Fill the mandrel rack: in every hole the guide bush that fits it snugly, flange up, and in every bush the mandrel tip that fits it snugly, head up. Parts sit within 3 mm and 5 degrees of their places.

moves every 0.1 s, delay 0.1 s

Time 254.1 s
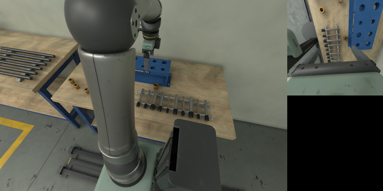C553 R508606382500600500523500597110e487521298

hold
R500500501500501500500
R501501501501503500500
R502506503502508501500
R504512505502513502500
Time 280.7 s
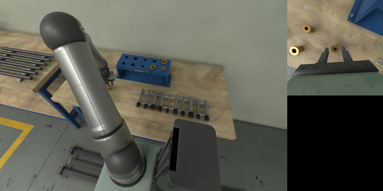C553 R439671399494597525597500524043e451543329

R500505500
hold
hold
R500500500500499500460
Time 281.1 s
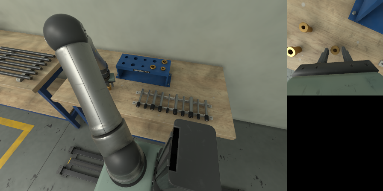C553 R439674398494597525597500524043e451544330

R500500500500499500460
R500500500500500500460
hold
R500499500
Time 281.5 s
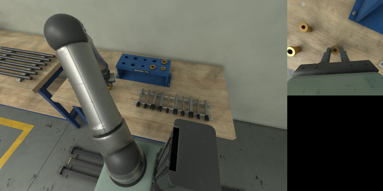C553 R439674399494597525597500525030e451544331

R500493500
R501485501
R506475507
R512468515500501500500
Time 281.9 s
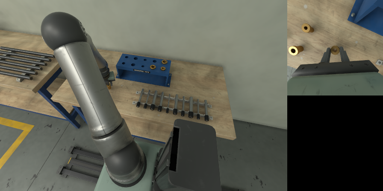C553 R440669399494597525597500525030e451543329

R516462521500502500500
R519459524
R520458525500501500500
R520459525500502500500
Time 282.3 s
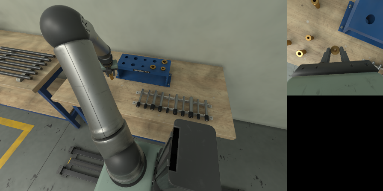C553 R447652408494597525597500523030e456538325

R521462526
R522467528500502500500
R524479531
R525491532501502500500
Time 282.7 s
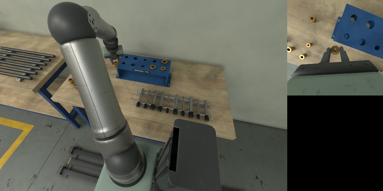C553 R456637420495597525598500520030e460537325

R522499529
R517503522500501500500
R509508512
R503511504
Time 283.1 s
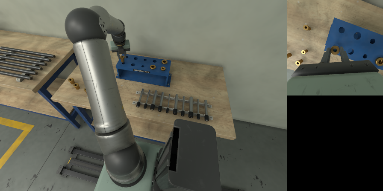C553 R465637431495597525598500519030e464542334

R500507500
hold
hold
hold
R499502500
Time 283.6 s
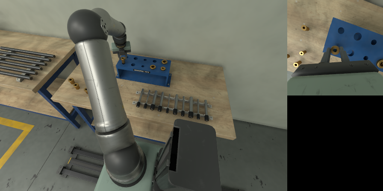C553 R465640432495597525598500519030e464544335

R499504500501500500500
R499507500
R500508500
R500511500
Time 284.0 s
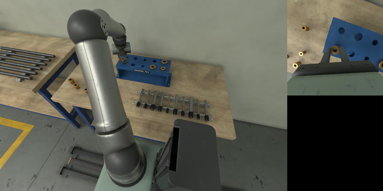C553 R465641432495596526598500519030e464544336

R500514500
R500513500
R500510500
R500505500
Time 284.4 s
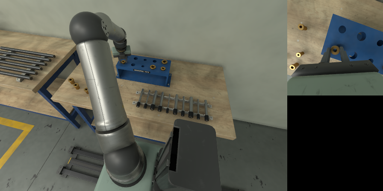C553 R465647432495596526598500519030e463546338

R500502500
hold
hold
R500501500500500500510
hold
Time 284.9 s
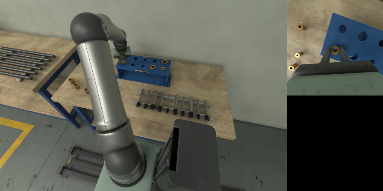C553 R465648432495596526598500519030e463546338

hold
hold
R500497500
R500489500
R496485502
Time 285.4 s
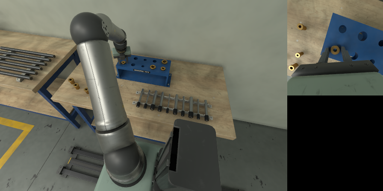C553 R465647432495596526598500519040e463546338

R489486505
R477491510500499501504
R463495515501499501500
R454503519502498500500
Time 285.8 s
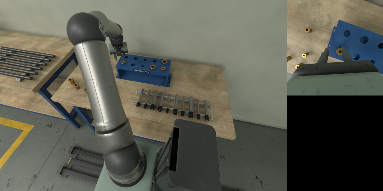C553 R458642435494596526598501519044e461546337

R452512520
R455520520501498500500
R457526519502498501500
R458530517
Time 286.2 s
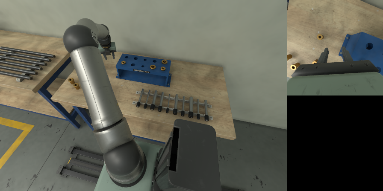C553 R437648443494596528598500522044e452556343

R459532517502499501500
R463531516502498500500
R471528513
R481524508
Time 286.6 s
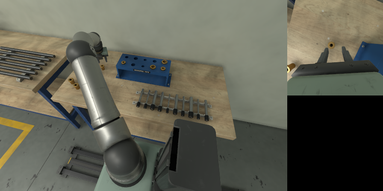C553 R420662450493595530597500524044e444572349

R492520504
R499513501
R501506500
hold
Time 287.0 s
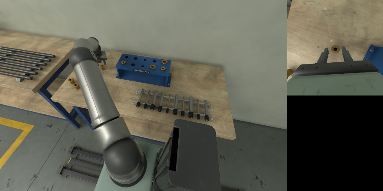C553 R417669452493595530597500524044e442581352

hold
R501507500
R501513500
R500512500
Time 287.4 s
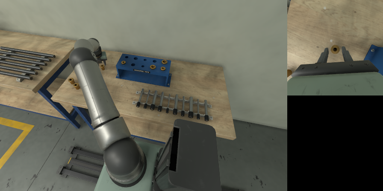C553 R417671452493595530597500524044e442581352

R500505500
R500501500
hold
R499500500500500500460
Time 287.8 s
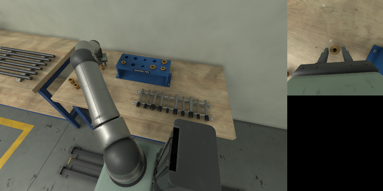C553 R417674452493595530597500524044e442583353

R500500500500500500460
R500500500500500500464
hold
R500499500
R500493500
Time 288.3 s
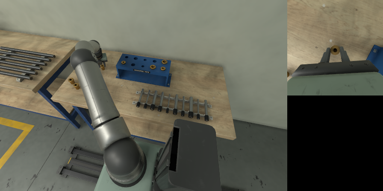C553 R417674452493595530597500524032e442583353

R503484500
R513475499e504482494
R524470499500501500500
R533465498
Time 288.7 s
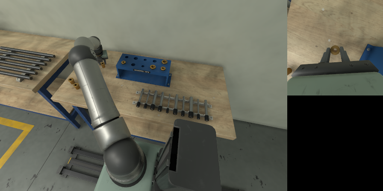C553 R421666452493595530597500524032e443578352

R538462498500502500500
R541460498
R540461498500502500500
R542463498
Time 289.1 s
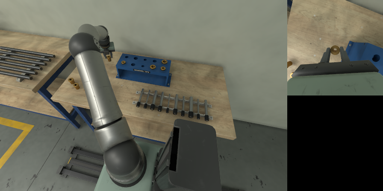C553 R438649451493595531598500522032e450565348

R544466497500502500500
R547475497499503500500
R548486498
R542496499500502500500
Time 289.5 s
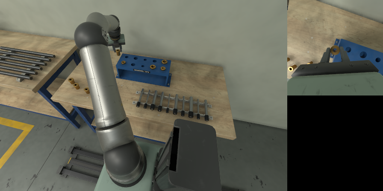C553 R457636450494595531598500518032e460555345

R533501498
R518507499
R506511500
R501509500
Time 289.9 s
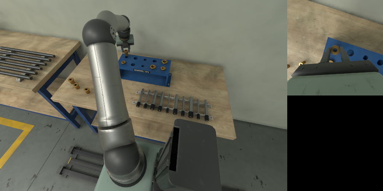C553 R469638449494595531599501517032e467553345

hold
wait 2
R499501500
R498503500500500499500
R498506500
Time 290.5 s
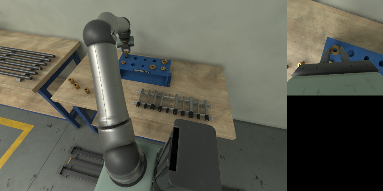C553 R469640449494595531599500517032e467554346

R499508500
R500511500
R499514500
R500514500
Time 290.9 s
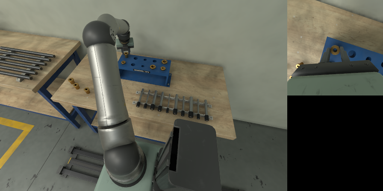C553 R469643449495595531599499517032e466555347

R500511500
R500506500
hold
hold
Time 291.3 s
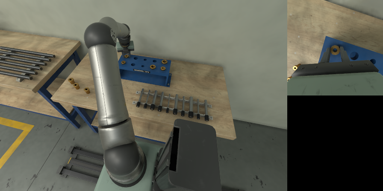C553 R469648449495595531599500517032e466557348

R500500500500500500510
hold
hold
hold
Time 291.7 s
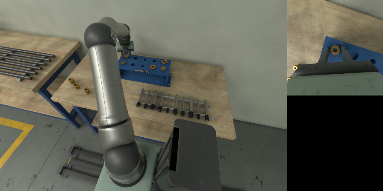C553 R469648449495595531599500517042e466557348

R500496500
R500489500
R496485497
R489487492
R477491485
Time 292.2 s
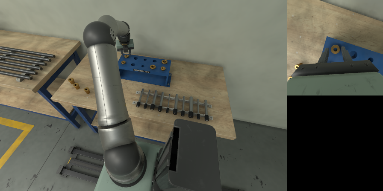C553 R468644449495595531599500517042e466555347

R464494477499499500500
R456498471498498500500
R453503470499498500500
R454510471499498500500
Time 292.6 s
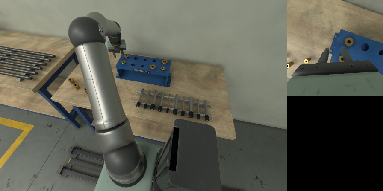C553 R454641440495595530598500518042e459549339

R456518472498498500500
R458523473
R459527473499499500500
R459528473499498500500
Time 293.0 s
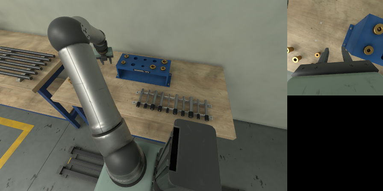C553 R435648427494596528598500521042e449547333

R460529474498498500500
R464528477
R471525482499499500500
R481522488
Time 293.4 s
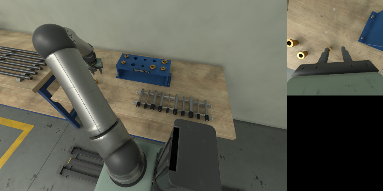C553 R418661416494596526597500523042e439551330

R492520494
R498514499
R500506500
R500501500
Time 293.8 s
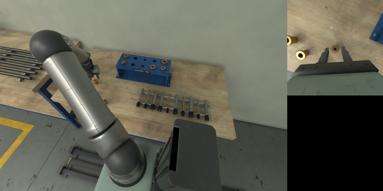C553 R413669412493597525597500523042e435554331

hold
hold
R500506500
R500511500
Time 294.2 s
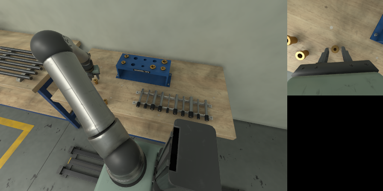C553 R412670413493596526597501523042e436555331

R500510500
R500505499
R500502500
hold
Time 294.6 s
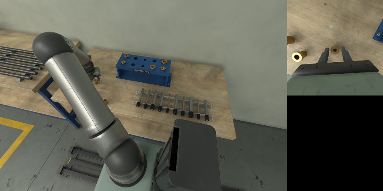C553 R412673412493596525597501523042e435556332

hold
R500500500500500500460
R500500500500500500460
R500500500500500500470
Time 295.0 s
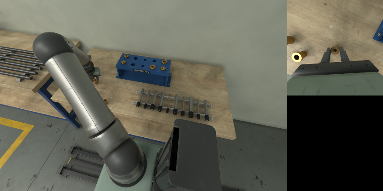C553 R412673412493596525597501523029e435557332

hold
R501498500
R501493500
R502485501
R510479503e504489493
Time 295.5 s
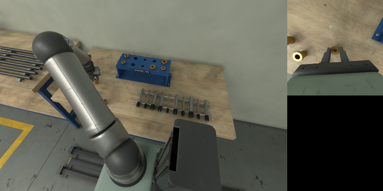C553 R413671412493596525597501523029e435556332

R520474506500501500500e509486494
R529469509500502500500e517483496
R536465511500502500500e522482496
R538464512500502500500e523482496
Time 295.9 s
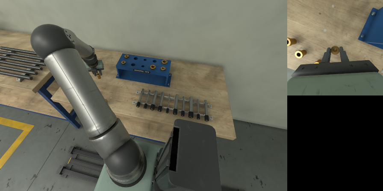C553 R423659416494596526598501522029e440550329

R538464512500502499500e522484497
R538465512500502499500
R539465512500503500500
R541469513
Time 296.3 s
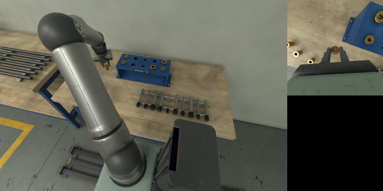C553 R440644421495596526598500518029e450543328

R544475514500502500500
R547483515500503500500
R549491516500503500500
R551497517500503500500
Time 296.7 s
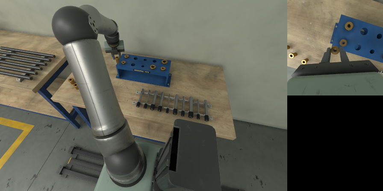C553 R459634427496596526599500515028e459540329

R552500516500503500500
R551501516500503500500
R550502516500503500500
R550503516501503500500
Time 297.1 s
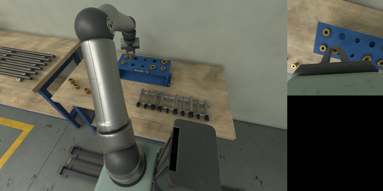C553 R482634435497597526599501510028e469543336

R548504515501503500500
R540504512
R529506509500502499500
R515509505
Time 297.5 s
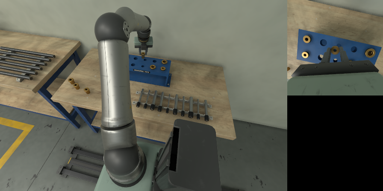C553 R501636440498596526600501507028e478548343

R505512502
R500507500
hold
hold
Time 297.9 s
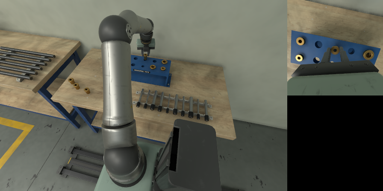C553 R503640442498596526600500506028e480551345

R500500500
hold
R500502500500500501500
R499504500
R499506500
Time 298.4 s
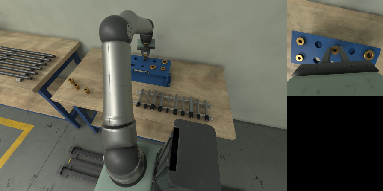C553 R503640442498596526600501506028e480551345

R499507500
R500511500
R500514500
R500513500
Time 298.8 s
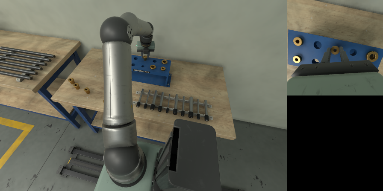C553 R503645442498596526600501506028e480552346

R500510500
R500506500
hold
hold
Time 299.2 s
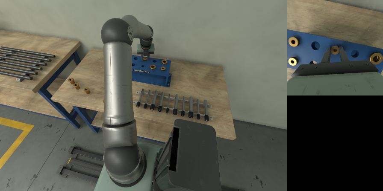C553 R503648442498596526600501506029e480554348

R500501500500500500510
hold
hold
hold
R500497500
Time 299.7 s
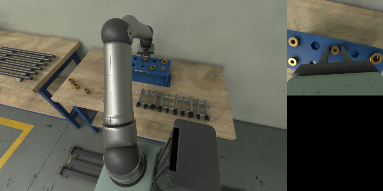C553 R503648442498596526600501506039e480554348

R500491500
R497487496
R492489490500499500500
R483493480500498500500
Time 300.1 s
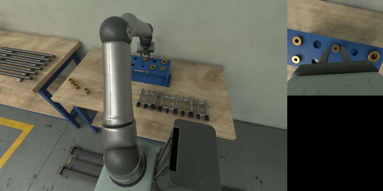C553 R502645440498596526600501506039e480552346

R473498470500498500500
R468501464500498500500
R466502461500497500500
R466503460499497500500
